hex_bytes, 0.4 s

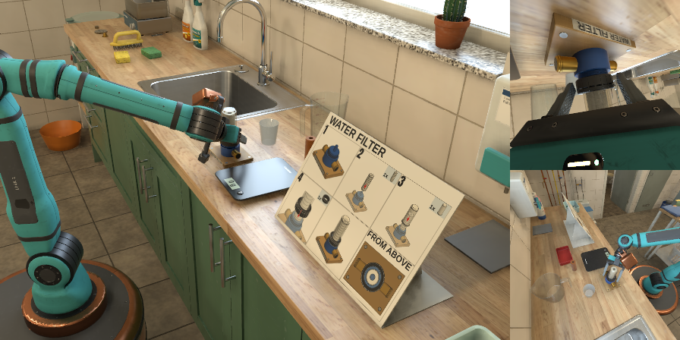R -72 710 1423, 28 57 77, -94 1 34, 76. Base. Camera 771, 0 50 87, 100 0 0

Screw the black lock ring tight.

8038128025267FE5F64EC800800800
